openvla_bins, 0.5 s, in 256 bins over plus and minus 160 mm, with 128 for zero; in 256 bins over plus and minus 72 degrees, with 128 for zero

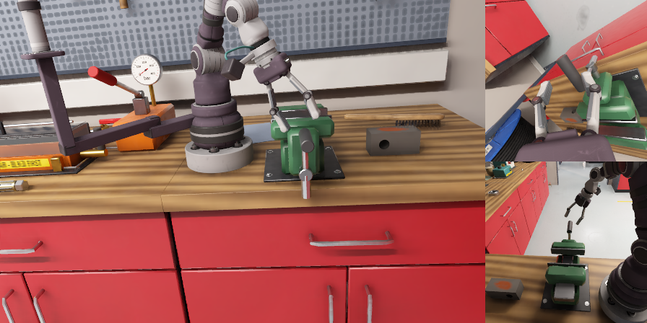R 92 -75 599, 49 85 21, -77 31 55, 46. Camera 1201, -9 -93 -36

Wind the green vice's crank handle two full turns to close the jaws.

139 155 131 122 113 121 128
